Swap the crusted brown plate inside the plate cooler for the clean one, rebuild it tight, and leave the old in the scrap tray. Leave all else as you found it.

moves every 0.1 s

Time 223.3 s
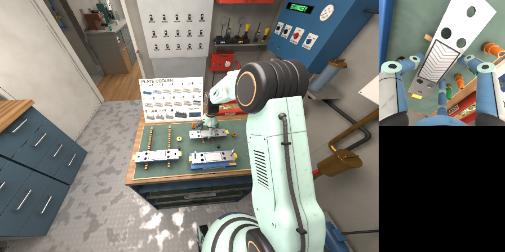C548 R530650376500600500491500600069t500453647i534521647m465522647e542534310 E495549

R500458499
R500461496
R501467488
R502475479
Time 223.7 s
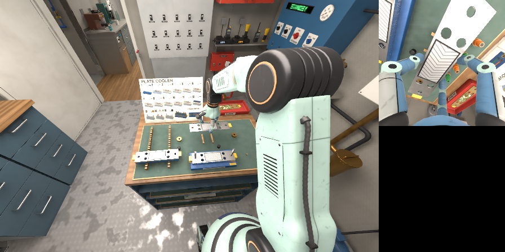C548 R530633373500600500491500600069t500453647i534521647m465522647e543526301 E495549

R503485466
R503494456
R504498451
R504499449
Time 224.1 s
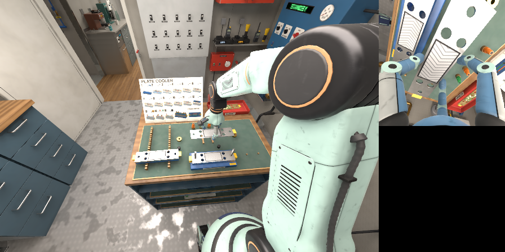C548 R532630356500600500491500600069t500453647i534521647m466522647e545516287 E495549

R504499450
R504501453
R503508467
R501513483
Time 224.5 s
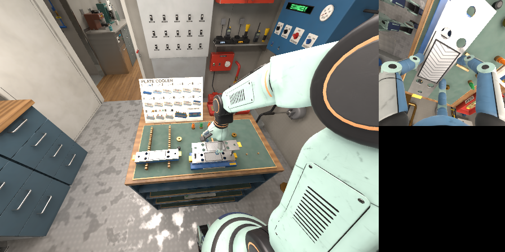C548 R533630338500600500491500600069t500453647i534521647m466522647e547511275 E495549

R500509495
hold
hold
hold
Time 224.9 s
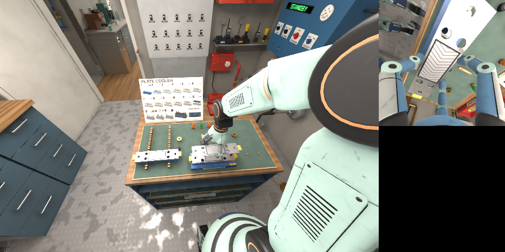C548 R533633335500600499491501600069t500453647i534521647m466522647e547511275 E495549

hold
hold
hold
R500501500500501500500
hold
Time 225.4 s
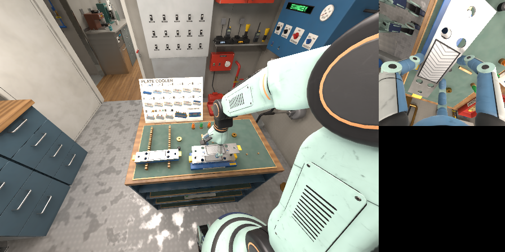C548 R533634335500600499492501600069t500453647i534521647m466522647e547511275 E495549

R500501500500501500500
R500501500
hold
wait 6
R500501500
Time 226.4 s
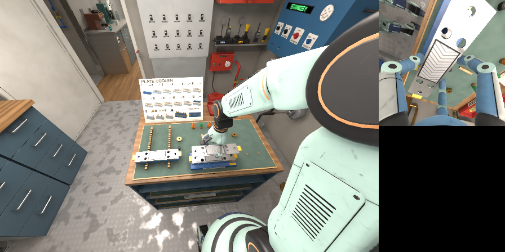C548 R533634335500600499492501600069t500453647i534521647m466522647e547511276 E495549

R500503500
R500503500
R500503500
R500503500
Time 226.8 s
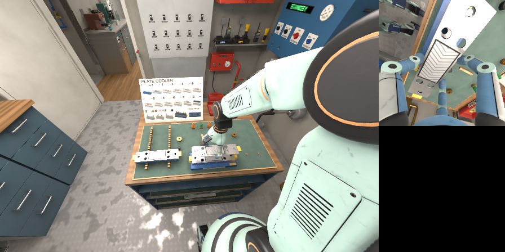C548 R533635335500600499492501600069t500453647i534521647m466522647e546511277 E495549

R500504500
R500503500
R500503500
hold
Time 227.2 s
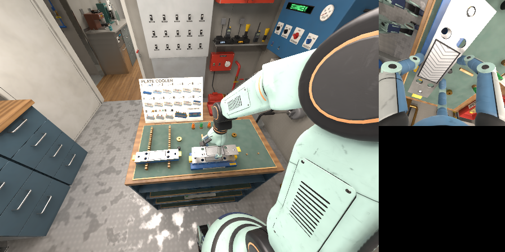C548 R533637335500600499492501600069t500453647i534521647m466522647e546512278 E495549

hold
hold
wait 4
R501501500
R501502500
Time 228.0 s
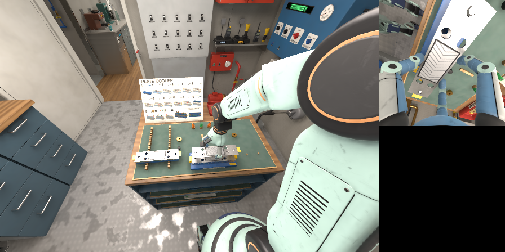C548 R533637335500600499492501600069t500453647i534521647m466522647e546512278 E495549

R500504500
R500505500
R500506500
R500506500
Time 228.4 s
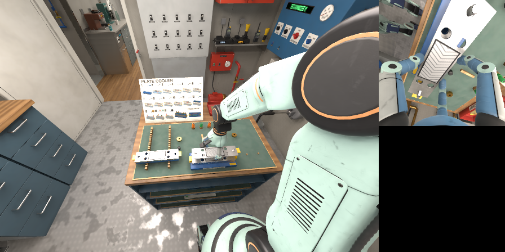C548 R533640335500600499492501600069t500453647i534521647m466522647e546513280 E495549

R500506500
R500506500
R500506500
R500506500
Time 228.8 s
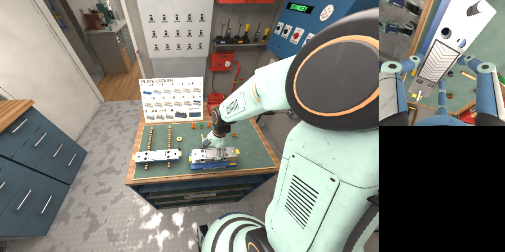C548 R533643335500600499492501600069t500453647i534521647m466522647e545514282 E495549

R500507500
R500507500
R500506500
R500506500
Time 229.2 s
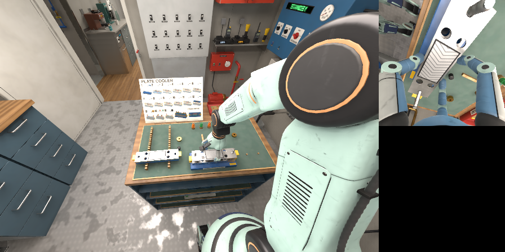C548 R533646336500600499492501600069t500453647i534521647m466522647e545515284 E495549

R500506500
R500506500
R500506500
R500506500
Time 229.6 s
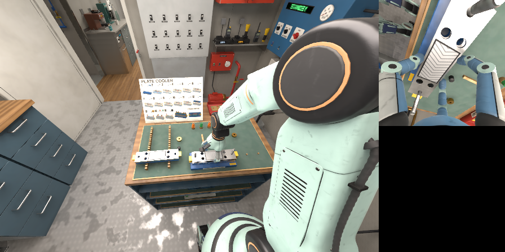C548 R533649336500600499492501600069t500453647i534521647m466522647e544516286 E495549

R500506500
R500506500
R500504500
R500502500
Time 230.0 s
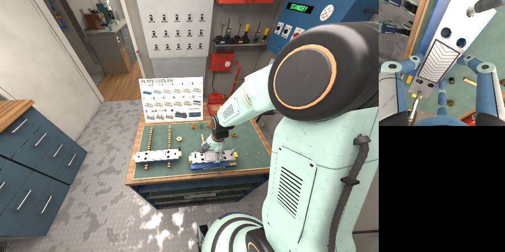C548 R533651336500600499492501600069t500453647i534521647m466521647e544517288 E495549

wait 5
R500501500t500501500i501500500m499500500
Rt500499500i499500500m501500500
Rt500498500i502501500m498501500
Rt500497500i504501500m496501500
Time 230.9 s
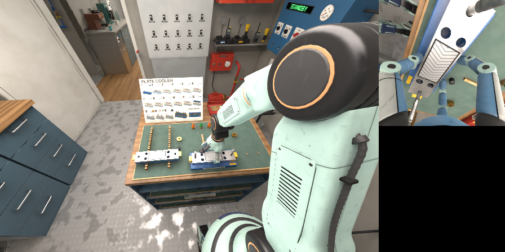C548 R533651336500600499492501600072t500450647i535523647m465523647e544517288 E495549

Rt500491500i513506500m487506500
Ri513506500m486505500
Rt500498500i508503500m492503500
Rt500503500
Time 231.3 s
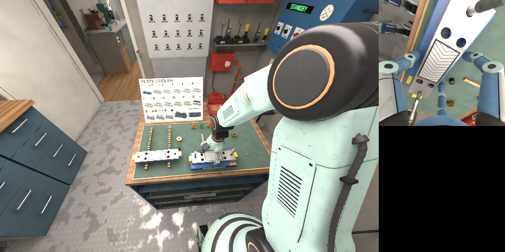C548 R533651336500600499492501600094t500444647i546527647m453528647e544517288 E495549

hold
hold
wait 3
R500493500
R500486500
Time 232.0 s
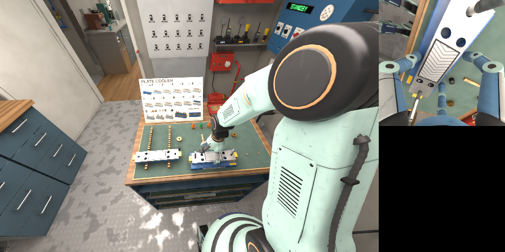C548 R533650336500600499492501600092t500446647i547527647m453528647e544517287 E495549

R500483500
R500481500
R498473500
R495466500
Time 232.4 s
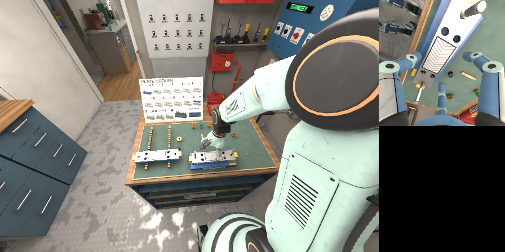C548 R533640335500600500492500600092t500446647i547527647m453528647e546513280 E495549

R487469501
R477477501
R464487502
R453495502
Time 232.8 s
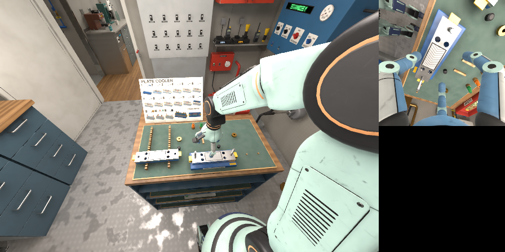C548 R523630336500600500492500600092t500446647i547527647m453528647e544511275 E495549

R448499502
R447501501500499501500
R447501501
R447501501
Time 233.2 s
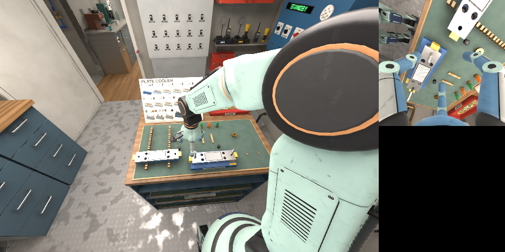C548 R501630337501600500491500600092t500446647i547527647m453528647e535514279 E495549

R447501502
R447501502
R447501502500499501500
R447501501
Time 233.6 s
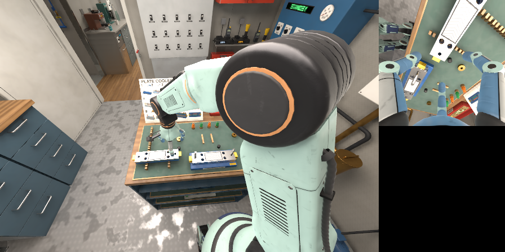C548 R477630338501600500491501600092t500446647i547527647m453528647e524519283 E495549

R450503501
R454506501
R470512501
R486516500
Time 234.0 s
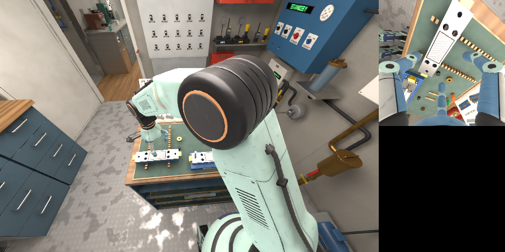C548 R459632338501600499490501600092t500446647i547527647m453528647e513526287 E495549

R496511500
R499504500
hold
hold
hold
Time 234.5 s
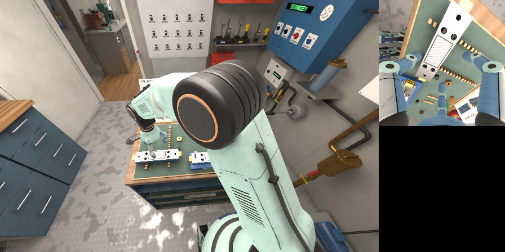C548 R458635338500600500490500600092t500446647i547527647m453528647e511528288 E495549

hold
hold
R500512500
R500524500
R500527500
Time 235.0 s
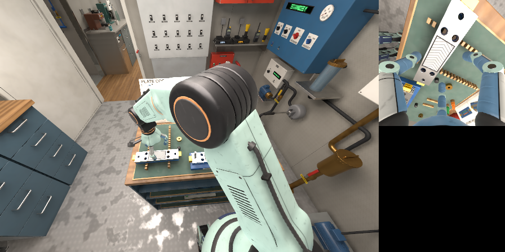C548 R458640338500600499490501600092t500446647i547527647m453528647e510530290 E495549

R500524499
R500520499
R500518500
R500515500
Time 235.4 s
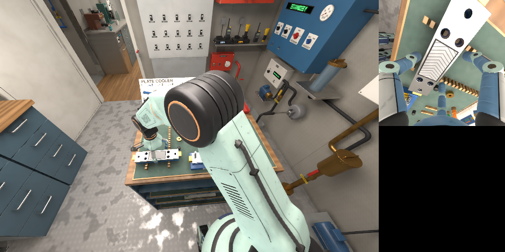C548 R457650338500600499490501600092t500446647i547527647m453528647e507533292 E495549

R501513499
R500508500
R500503500
hold
hold
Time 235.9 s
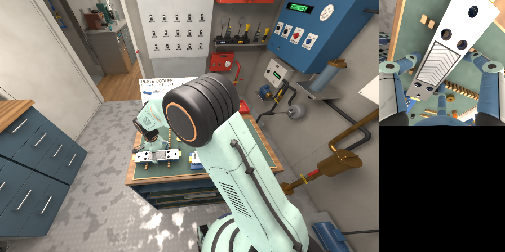C548 R458653338500600500490500600092t500446647i547527647m453528647e506535293 E495549

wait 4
R500499500
hold
hold
hold
Rt500511500i488493500m513492500
